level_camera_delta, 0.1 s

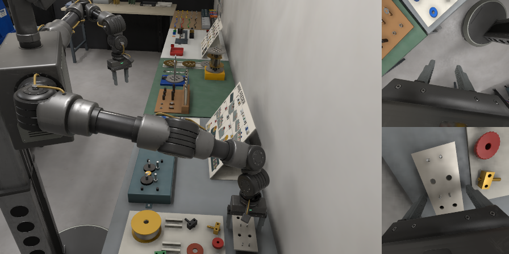R 216 826 662, 0 100 0, -100 0 7, 96. L -333 642 1399, 0 100 0, -77 0 -63, 50. Camera 1705, 2 54 84, 100 -4 0

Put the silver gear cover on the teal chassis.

R500501500500500500500 L500500500
